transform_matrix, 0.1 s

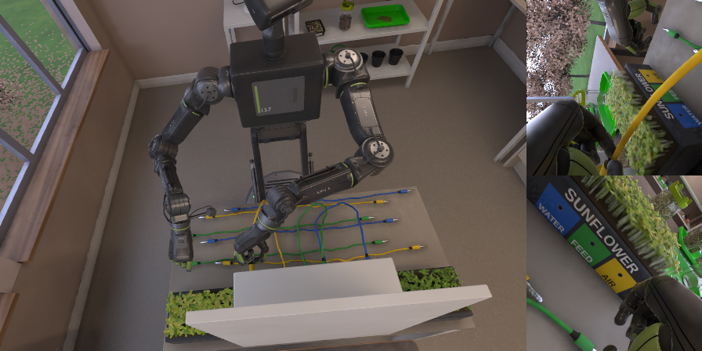R 490 -370 61, 2 -19 -98, 100 6 1, 12, tips 17 27 106, 17 66 108, 6 43 74, -10 40 66, -22 39 60. L 580 -138 208, 64 0 -77, 0 100 0, 0, tips 18 -37 105, 19 -54 108, 7 -44 67, -10 -40 59, -21 -39 54. Base. Camera 830 -43 1035, -56 -4 -83, 7 99 -10
right matrix: -0.054 0.998 0.023 0.490 0.980 0.057 -0.189 -0.370 -0.190 0.012 -0.982 0.061; gripper: 0.012; thumb: 0.017 0.027 0.106; index: 0.017 0.066 0.108; middle: 0.006 0.043 0.074; ring: -0.010 0.040 0.066; little: -0.022 0.039 0.060
left matrix: -0.765 0.004 0.644 0.580 0.004 1.000 -0.002 -0.138 -0.644 0.002 -0.765 0.208; gripper: 0.000; thumb: 0.018 -0.037 0.105; index: 0.019 -0.054 0.108; middle: 0.007 -0.044 0.067; ring: -0.010 -0.040 0.059; little: -0.021 -0.039 0.054
base: 0.000 0.000 0.000

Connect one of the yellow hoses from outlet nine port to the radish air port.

right matrix: -0.054 0.998 0.022 0.490 0.980 0.057 -0.189 -0.370 -0.190 0.011 -0.982 0.061; gripper: 0.013; thumb: 0.017 0.027 0.107; little: -0.021 0.039 0.060
left matrix: -0.762 0.001 0.647 0.590 0.003 1.000 0.001 -0.136 -0.647 0.002 -0.762 0.209; thumb: 0.019 -0.050 0.098; index: 0.022 -0.040 0.099; middle: 0.007 -0.044 0.064; ring: -0.010 -0.041 0.057; little: -0.021 -0.040 0.052
